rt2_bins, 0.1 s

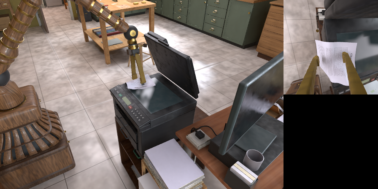R 871 -404 843, 0 -25 -97, 1 -97 25, 110. Camera 311 -1480 1585, 38 71 -59, 87 -49 -3

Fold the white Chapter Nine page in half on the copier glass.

0 128 129 129 132 128 128 58
